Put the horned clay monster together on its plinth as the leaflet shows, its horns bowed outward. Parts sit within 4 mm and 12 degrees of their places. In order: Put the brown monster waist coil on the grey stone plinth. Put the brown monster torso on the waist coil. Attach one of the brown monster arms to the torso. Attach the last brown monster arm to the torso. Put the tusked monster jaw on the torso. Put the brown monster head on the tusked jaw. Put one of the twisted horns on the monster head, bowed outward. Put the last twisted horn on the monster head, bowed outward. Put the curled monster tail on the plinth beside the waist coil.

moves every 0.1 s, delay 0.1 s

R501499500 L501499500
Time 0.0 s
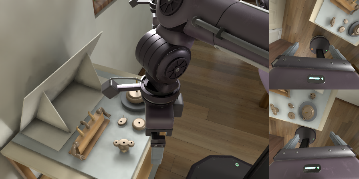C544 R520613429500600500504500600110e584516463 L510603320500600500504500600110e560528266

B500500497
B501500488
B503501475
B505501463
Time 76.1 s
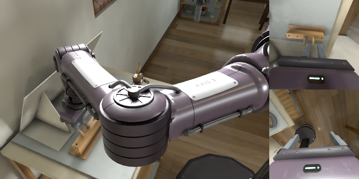C544 R576613484500600500567500574110e647516470 L451650363484598507460500408022e500561298

hold
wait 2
L502498501
hold
L502499501
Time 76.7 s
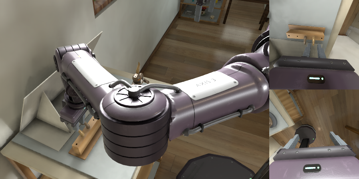C544 R576613484500600500567500574110e647516470 L451650363484598507460500408022e500561298

hold
hold
L501506500
L502515500
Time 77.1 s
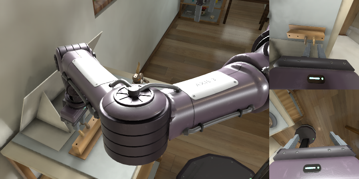C544 R576613484500600500567500574110e647516470 L451650363484598507460500408022e500561298

L502523499e496509506
L501527499e496510506
L501523499
L501514500500500500484
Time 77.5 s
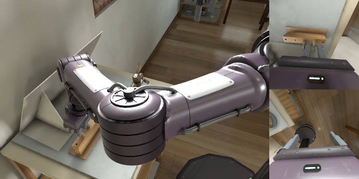C544 R576613484500600500567500574110e647516470 L451660363484598506460499408022e499564300

L501506500
hold
hold
hold
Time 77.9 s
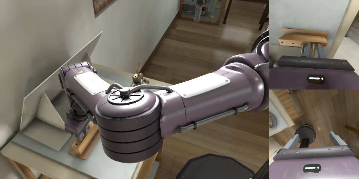C544 R576613484500600500567500574110e647516470 L451664363484599506460499408022e498565301

hold
L501498499
L502492499
L503486500
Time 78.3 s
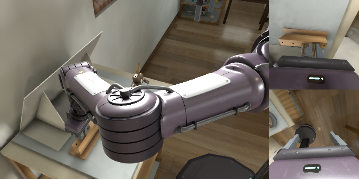C544 R576613484500600500567500574110e647516470 L451664363484599507460500408011e498565301

L506480505500496500500
L511476511500490500500
L520475522500481500500
L528477533500474500500
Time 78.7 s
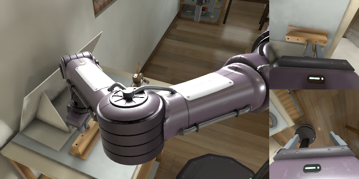C544 R576613484500600500567500574110e647516470 L454656365483598506467500406011e499564300

L533479538500470500500
L535482539500468500500e488483542
L535484538500467499500e491473550
L535483538500466499500e495471555
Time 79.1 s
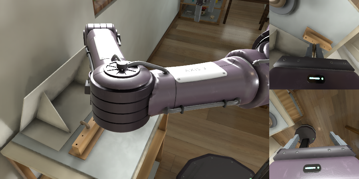C544 R576613484500600500567500574110e647516470 L467647381482598499510500401011e494559313

L535483538500467500500e501470557
L535483538500467500500e507471556
L536483538500467500500e512473555
L535485538500468500500e516475552
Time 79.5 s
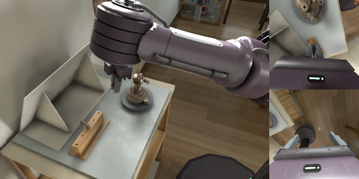C544 R576613484500600500567500574110e647516470 L482640398485598490558500418011e495545336

L531488535500470500500e517483545
L527490530501473499500e515491537
L519498520501482499500e510497525
L510505509501491500500e505501516
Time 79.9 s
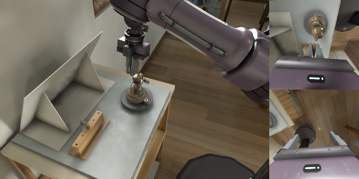C544 R576613484500600500567500574110e647516470 L497634414492598484588500452011e502537356

L504505502
L500501499500499500500
hold
hold
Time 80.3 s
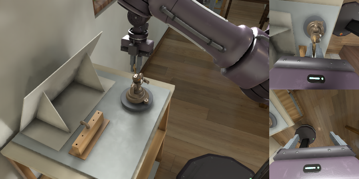C544 R576613484500600500567500574110e647516470 L499636417493598484592500460011e503537360

hold
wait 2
L499500498
hold
hold
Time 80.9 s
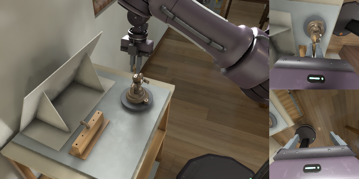C544 R576613484500600500567500574110e647516470 L499636417493598484592500460011e503537360

hold
L501500498
L501502498500501499500
L501504498500502499500
L501505498
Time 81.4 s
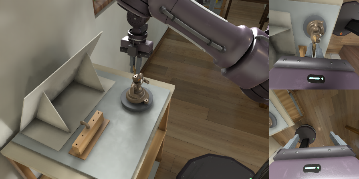C544 R576613484500600500567500574110e647516470 L499637416494598484591499459011e503537359

L501504498
L501502499
L501502499
L501502499
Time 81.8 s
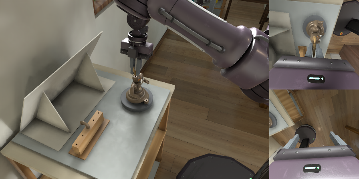C544 R576613484500600500567500574110e647516470 L499639416494598484591499458011e503538360

L500502498
L500502498
L501502499
L501502499
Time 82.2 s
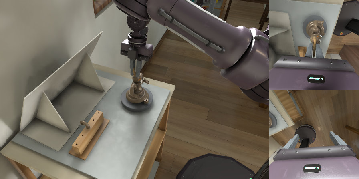C544 R576613484500600500567500574110e647516470 L499640416494598484591499458011e502539360

L500502499
L500502499
L501501499
hold
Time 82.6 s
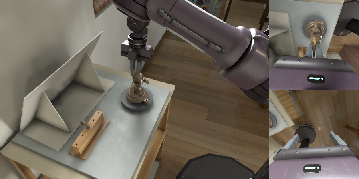C544 R576613484500600500567500574110e647516470 L499641416494598484591499458011e502539360

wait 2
L500500499501500500514
L500500499501500500511
L500500499500500500500
hold
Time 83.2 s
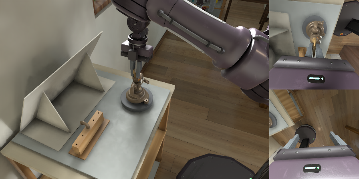C544 R576613484500600500567500574110e647516470 L499641416494599484591499458016e502539360

hold
L501499498
L501494498
L501486499
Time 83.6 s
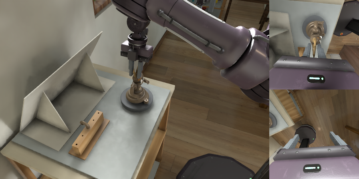C544 R576613484500600500567500574110e647516470 L499641416494598484591499458022e502540360

L500476499
L500465498e509480495
L493467490501508502500e510475488
L480481477501522505500e504480475
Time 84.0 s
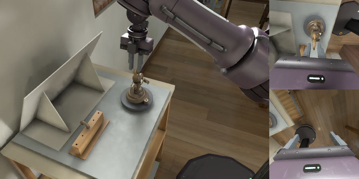C544 R576613484500600500567500574110e647516470 L499631416494599484591499458022e504534358

L471498468502532507500e496490464
L468512465504535507500e489503454
L468518465505536507500e481523442
L468519466506537507500e480542430
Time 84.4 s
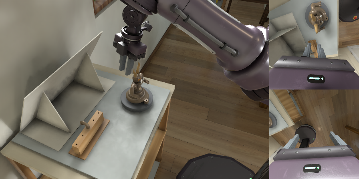C544 R576613484500600500567500574110e647516470 L488629405480598494565509424022e503529341

L469519466507537506500e490546424
L471518466507536506500e504542426
L474516469507535505500e513543432
L477516471507534503500e519547440
